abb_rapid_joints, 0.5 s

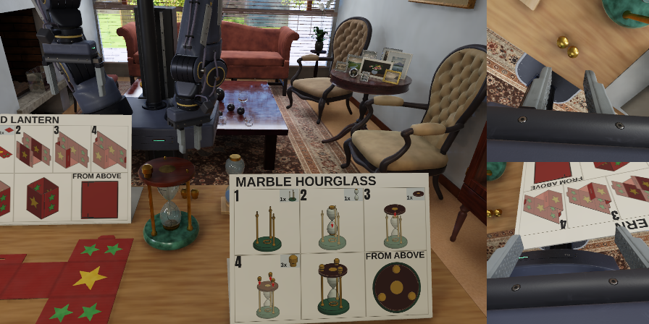R joints -37 10 -4 111 -18 71 41, 349 -93 348, 0 0 -100, 0 -100 0, 110. L joints -48 22 -44 138 -10 28 53, 306 179 180, 0 -1 -100, 61 -79 0, 38. Torso joints 580. Base. Camera 1221 332 615, -89 0 -46, -2 100 3
T_ROB_R: MoveAbsJ [-36.7,9.5,-3.7,111.5,-17.6,70.5,40.5], vmax, fine, tool0;
T_ROB_R: g_MoveTo 110.0;
T_ROB_L: MoveAbsJ [-48.4,21.7,-43.9,137.6,-10.2,28.3,53.2], vmax, fine, tool0;
T_ROB_L: g_MoveTo 37.7;
Set_torso [579.7];
Set_base [0.0,0.0,0.0];

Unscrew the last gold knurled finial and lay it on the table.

T_ROB_L: MoveAbsJ [-44.2,11.9,-32.3,130.5,-19.0,44.6,18.3], vmax, fine, tool0;
Set_base [0.1,0.0,0.0];
